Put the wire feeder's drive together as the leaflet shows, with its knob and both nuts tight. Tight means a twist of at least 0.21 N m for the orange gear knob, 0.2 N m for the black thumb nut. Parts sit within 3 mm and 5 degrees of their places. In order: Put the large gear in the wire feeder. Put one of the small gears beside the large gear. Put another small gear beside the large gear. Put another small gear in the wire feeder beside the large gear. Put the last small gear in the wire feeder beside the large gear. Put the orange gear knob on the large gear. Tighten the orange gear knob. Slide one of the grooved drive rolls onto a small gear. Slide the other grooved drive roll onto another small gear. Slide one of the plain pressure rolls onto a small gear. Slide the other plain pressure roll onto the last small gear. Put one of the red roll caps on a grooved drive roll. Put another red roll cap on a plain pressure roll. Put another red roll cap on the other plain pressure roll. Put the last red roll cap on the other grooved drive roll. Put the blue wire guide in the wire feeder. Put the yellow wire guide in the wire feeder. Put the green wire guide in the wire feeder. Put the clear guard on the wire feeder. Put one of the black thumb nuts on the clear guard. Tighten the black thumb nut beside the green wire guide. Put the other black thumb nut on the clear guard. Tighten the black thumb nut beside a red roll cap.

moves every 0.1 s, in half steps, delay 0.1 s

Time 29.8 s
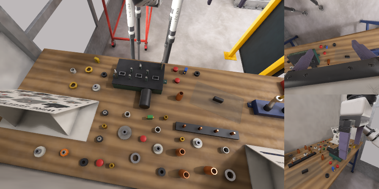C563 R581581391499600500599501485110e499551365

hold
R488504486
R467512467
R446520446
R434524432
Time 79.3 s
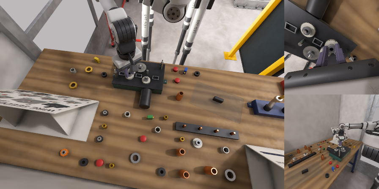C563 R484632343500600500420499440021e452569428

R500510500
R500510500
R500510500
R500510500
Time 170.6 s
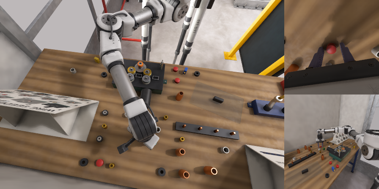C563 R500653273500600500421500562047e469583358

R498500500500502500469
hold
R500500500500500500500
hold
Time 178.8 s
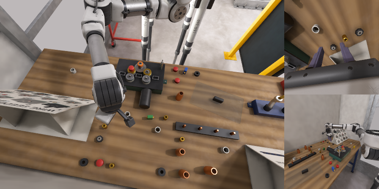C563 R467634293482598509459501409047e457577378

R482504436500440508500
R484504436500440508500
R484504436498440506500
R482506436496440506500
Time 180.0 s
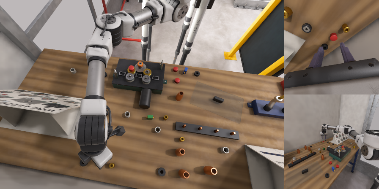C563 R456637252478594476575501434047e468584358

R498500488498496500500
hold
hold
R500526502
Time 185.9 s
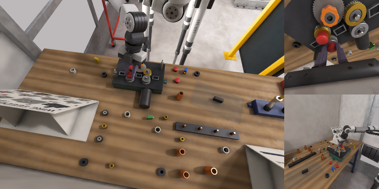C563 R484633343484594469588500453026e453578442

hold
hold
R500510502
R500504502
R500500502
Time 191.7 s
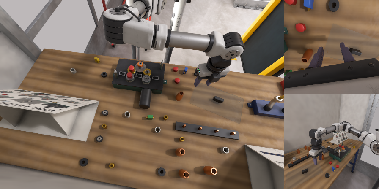C563 R567638334500600500599500512047e479572348

B486462500
B488466500
B489470500
B491475500
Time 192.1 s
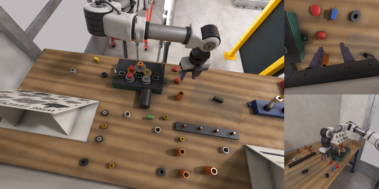C563 R552638342500600500599500512047e463572357

B493480500
B495486500
B497493500
hold
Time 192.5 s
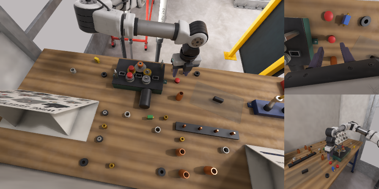C563 R544638347501600500599499512047e454572362

hold
hold
hold
R500504500
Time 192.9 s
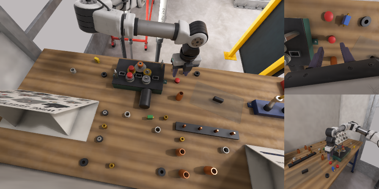C563 R544638346500600500599500512047e455572362

R502524502
R502546506
R502554504
R500552502
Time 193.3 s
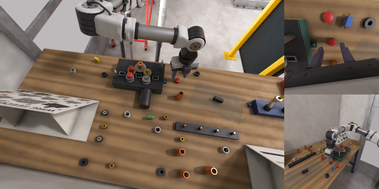C563 R545646347500600500599500512047e455576361

R500542502
R500532500
hold
R500504500
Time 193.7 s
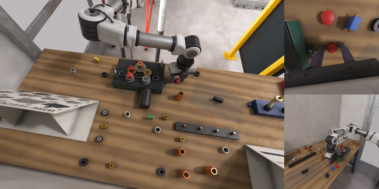C563 R545653347500600500599500512047e455579360

hold
R500500500500502500469
hold
hold
hold
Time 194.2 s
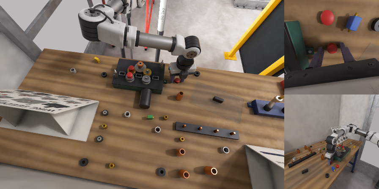C563 R545653347500600500599500511036e455579360

hold
hold
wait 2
R500472500
R494444498500498500500
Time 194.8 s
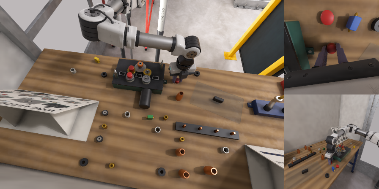C563 R545653347500600500599500511026e455579360

R470432495500496502500
R444436492500496500500
R424448486500494500500
R412460485500494500500
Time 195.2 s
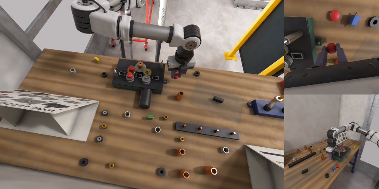C563 R536638346501600500599499513026e445572367

R405466483500494502500
R405470483500494502500
R409474483500494502500
R418480484500496500500
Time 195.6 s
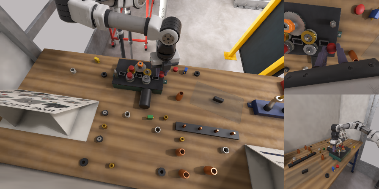C563 R516631342500600500598500518026e430571378

R436494488
R456506493
R478508497500498502500
hold
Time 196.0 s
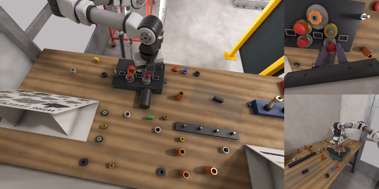C563 R504630340501600500598499519026e424573384

hold
hold
hold
R500502500
R500506500
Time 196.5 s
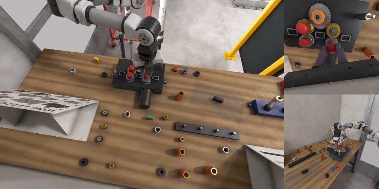C563 R504630340500600500598500520026e424573384

R500510500
R500512500
R500512500
R500510500
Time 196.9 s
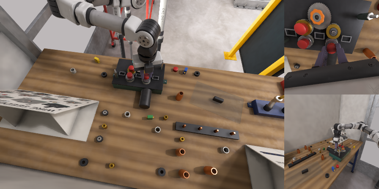C563 R504633340500600500598500520026e424574384

R500510500
R500512500
R500512500
R500512500
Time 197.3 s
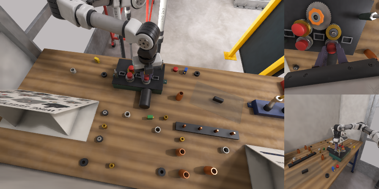C563 R504634340500600499598500520026e423575384

R500514500
hold
R500510500
R500506500
R500502500
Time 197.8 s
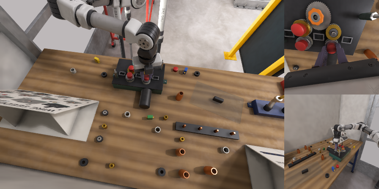C563 R504635340500600499598500520026e423575384

R500498500
R500496500
hold
hold
R500500500
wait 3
R500500500500500500510
R500500500500500500508
hold
hold
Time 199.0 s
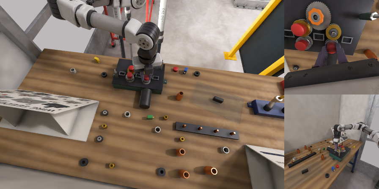C563 R504635340500600500598500520026e423575384

hold
hold
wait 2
R506472502
R518448501500498500513
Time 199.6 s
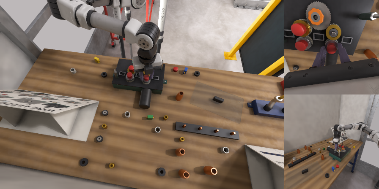C563 R504634340500600500598500520034e424574384

R546458503500488500500
R570484504502474500500
R582504506502468500500
R584514514500466500500
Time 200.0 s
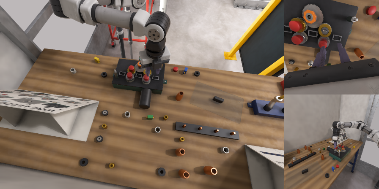C563 R515627341500600500595500533045e433571375

R579516528498464500500
R573516542500464500500
R564516554500464500500
R556516562500466500500
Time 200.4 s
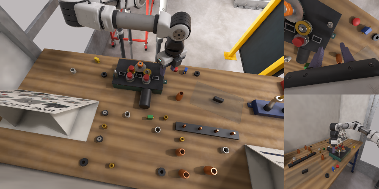C563 R530630346500600500584500554047e442573369

R548516567500466500500
R544518567500468500500
R536524553500474498500
R523530535502484498500
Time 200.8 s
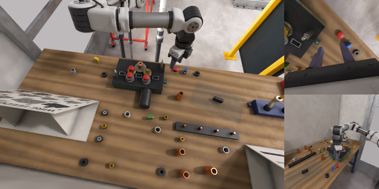C563 R541634360499600500568501573047e450574364

R511520518502494500500
R504506506500498500500
hold
R500500500
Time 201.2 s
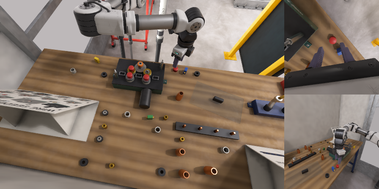C563 R544638365500600500562500578047e454576362

R500504500
R502524502
R502546504
R502554504
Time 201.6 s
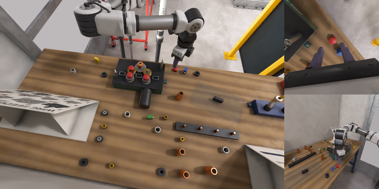C563 R545640365500600500562500578047e454577361

R502552502
R500542500
R500530500
R500516500
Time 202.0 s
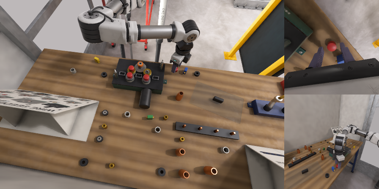C563 R545651366500600500562500578047e455583360

hold
hold
R500500500500500500469
hold
hold
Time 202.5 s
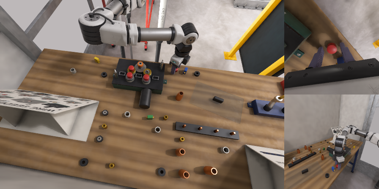C563 R545653366500600500562500578047e455583360

hold
hold
hold
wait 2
R496472496
